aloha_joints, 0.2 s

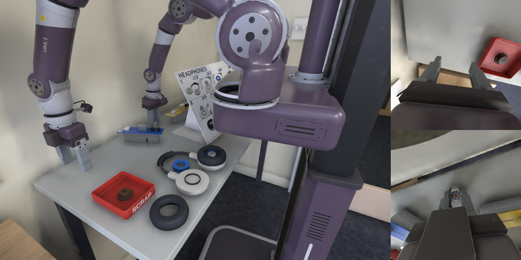R joints -5 58 25 71 -7 20 26, 535 -159 22, 12 -3 -99, -26 -97 0, 27. L joints 12 48 22 82 0 28 77, 489 281 80, 0 0 -100, -100 2 0, 68. Torso joints 778. Base. Camera -6 573 412, 36 -82 -45, -92 -40 -1
[0.211, 0.839, 0.391, 1.425, -0.007, 0.487, 1.350, 0.72, -0.082, 1.012, 0.428, 1.241, -0.126, 0.349, 0.458, 0.28, 0.778, 0.000, 0.000, 0.000]

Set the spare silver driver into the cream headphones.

[0.211, 0.838, 0.392, 1.426, -0.007, 0.486, 1.349, 0.72, -0.089, 0.941, 0.429, 1.288, -0.122, 0.372, 0.460, 0.00, 0.778, 0.000, 0.000, 0.000]
